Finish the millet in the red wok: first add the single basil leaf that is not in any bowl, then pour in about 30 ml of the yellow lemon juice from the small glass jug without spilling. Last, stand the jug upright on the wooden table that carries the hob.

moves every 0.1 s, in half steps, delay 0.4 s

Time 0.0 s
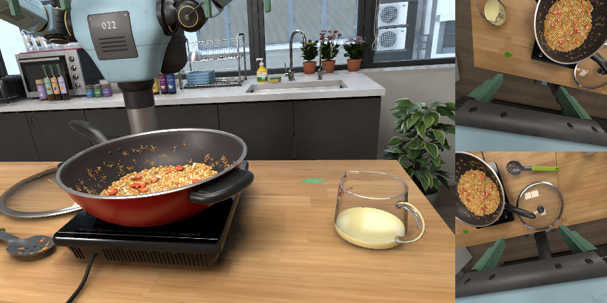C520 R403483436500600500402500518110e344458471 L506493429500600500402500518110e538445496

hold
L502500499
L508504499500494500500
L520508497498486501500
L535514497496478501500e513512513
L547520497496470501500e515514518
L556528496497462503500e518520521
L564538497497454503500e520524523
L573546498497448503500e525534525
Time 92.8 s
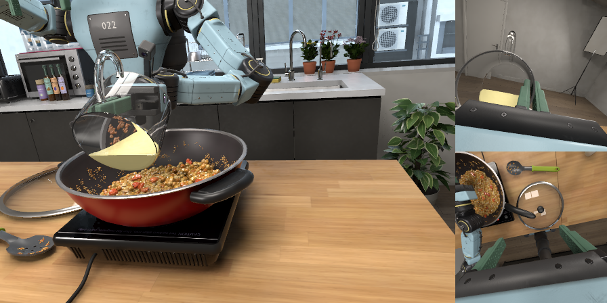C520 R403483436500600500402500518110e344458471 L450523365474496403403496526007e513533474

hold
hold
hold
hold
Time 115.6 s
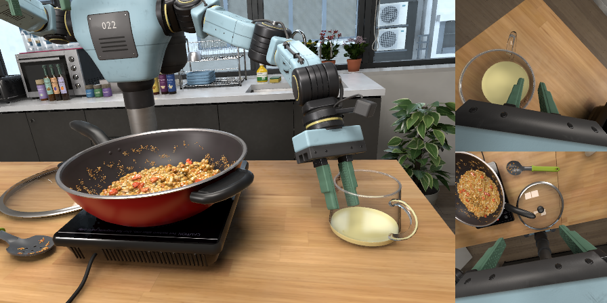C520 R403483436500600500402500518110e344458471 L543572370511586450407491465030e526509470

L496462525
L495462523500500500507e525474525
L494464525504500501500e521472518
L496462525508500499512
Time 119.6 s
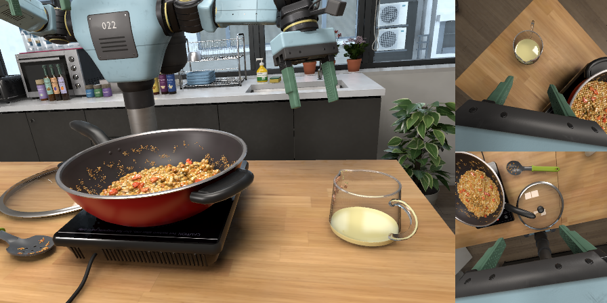C520 R403483436500600500402500518110e344458471 L538535400512594468407500464071e546490491

hold
hold
hold
hold
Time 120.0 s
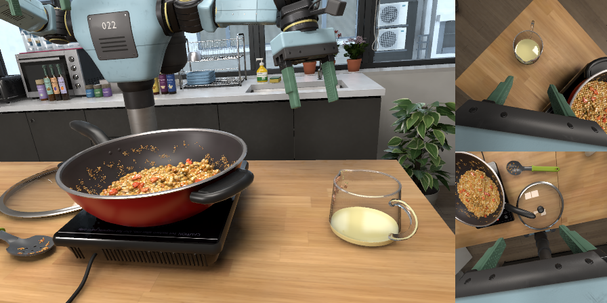C520 R403483436500600500402500518110e344458471 L538535400512594468407500464071e546490491

hold
hold
hold
hold
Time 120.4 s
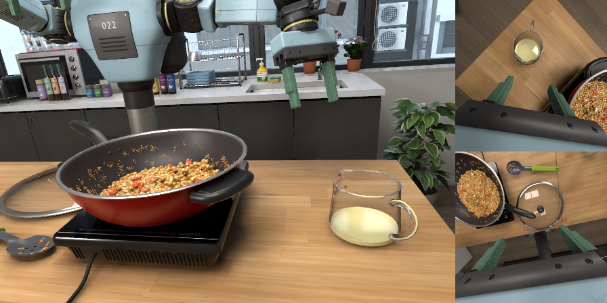C520 R403483436500600500402500518110e344458471 L538535400512594468407500464071e546490491

hold
hold
hold
hold
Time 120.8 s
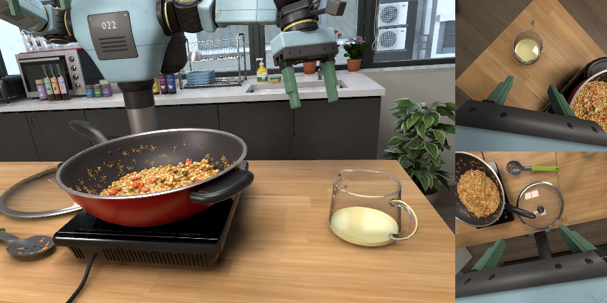C520 R403483436500600500402500518110e344458471 L538535400512594468407500464071e546490491

hold
hold
hold
hold
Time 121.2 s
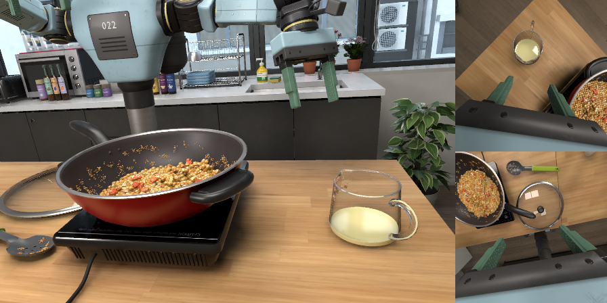C520 R403483436500600500402500518110e344458471 L538535400512594468407500464071e546490491

hold
hold
hold
hold
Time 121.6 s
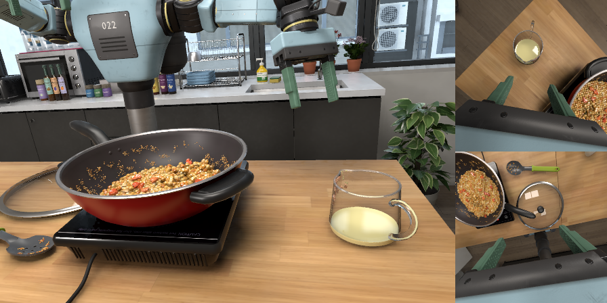C520 R403483436500600500402500518110e344458471 L538535400512594468407500464071e546490491

hold
hold
hold
hold
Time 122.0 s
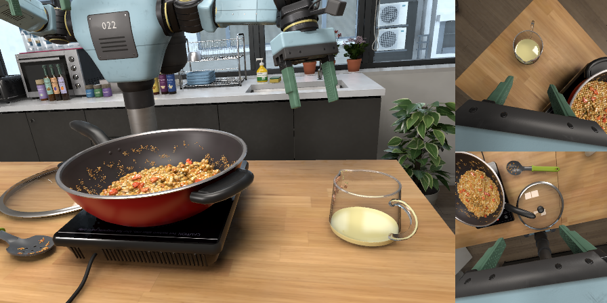C520 R403483436500600500402500518110e344458471 L538535400512594468407500464071e546490491

hold
